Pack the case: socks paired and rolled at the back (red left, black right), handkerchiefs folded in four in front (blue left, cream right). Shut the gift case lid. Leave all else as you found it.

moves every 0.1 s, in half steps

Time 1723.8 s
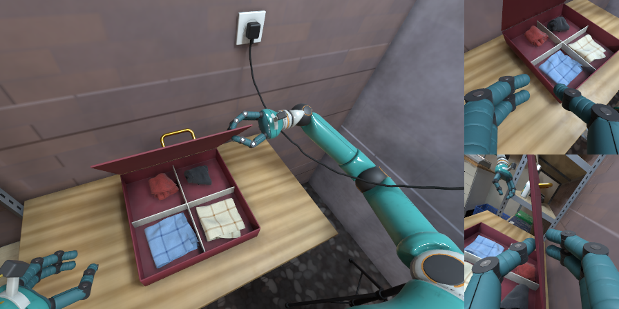C548 R512608368410500456464443574011t500485646i512513647m488513647e622635353 L439620281521567571596500472030t500524646i512477647m488477647e452581169

R506508488508498500500
R513518476518494502500
R513524472520492504500
R511528470520492504500
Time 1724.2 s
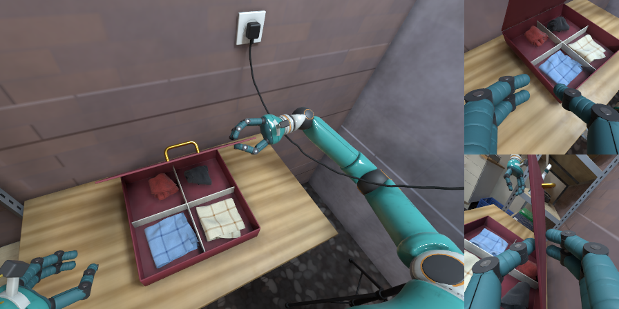C548 R515612363412503452462434565011t500485646i512513647m488513647e624637352 L439620281521567571596500472030t500524646i512477647m488477647e452581169

R513530472522494502500
R513530474522494502500
R513530472520494504500e520510494
R513530472520496504500
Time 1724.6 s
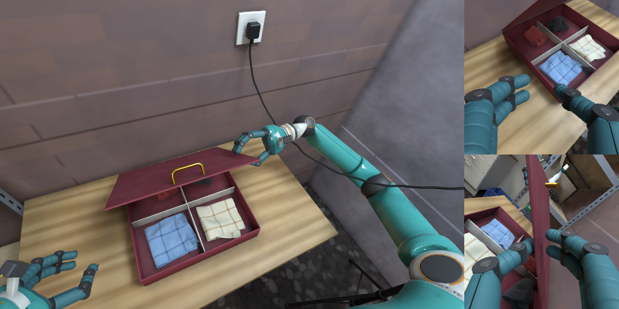C548 R517619356414509450462423552011t500485646i512513647m488513647e627640350 L439620281521567571596500472030t500524646i512477647m488477647e452581169

R513534474520498504500
R511536476520496506500
R510538478520496506500
R510538478520498506500
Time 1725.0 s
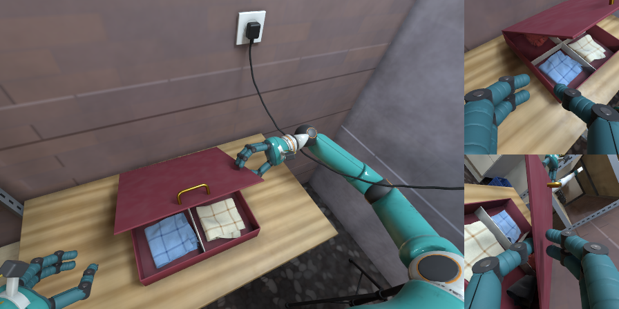C548 R520627351415513450465415538011t500485646i512513647m488513647e632644348 L439620281521567572596500472030t500524646i512477647m488477647e452581169

R508538480520498504500
R506538480520498504500
R506538482520498506500t500501499
R508538486518498508500
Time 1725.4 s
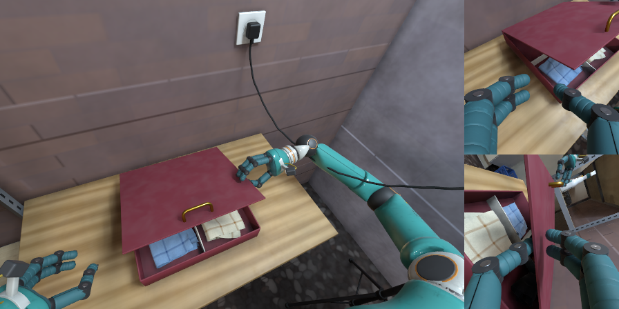C548 R521636347414516451468408525011t500485645i512513647m488513647e635648345 L439620281521567572596500472030t500524646i512477647m488477647e452581169

R508538488516500508500
R506538488516500508500e516516484
R504536490516500506500e514514486
R506534490514500506500
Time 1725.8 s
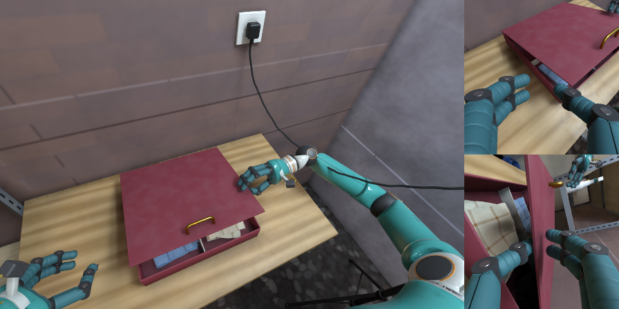C548 R523643345414517453473405515011t500485645i512513647m488513647e638652341 L439620281521567572596500472030t500524646i512477647m488477647e452581169

R504532492514500506500
R502526496512500506500t500502500
R500518498
hold
